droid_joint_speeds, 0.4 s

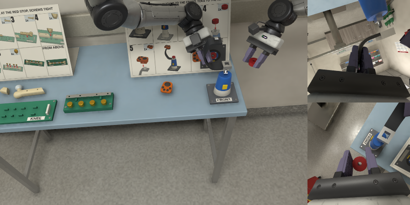R joints 9 49 -78 101 72 -48 -96, 117 -181 983, -43 47 -77, 74 67 0, 31. L joints 11 10 -66 71 72 -84 32, 142 -31 976, -78 -32 -54, 3 -87 48, 8. Torso joints 729. Camera -539 96 1637, 61 7 -79, 1 -100 -8

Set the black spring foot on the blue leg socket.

[0.00, 0.00, 0.00, 0.00, 0.00, 0.00, 0.00, 1.00, 0.00, -0.02, 0.01, -0.06, 0.02, 0.00, -0.05, 1.00, 0.000]
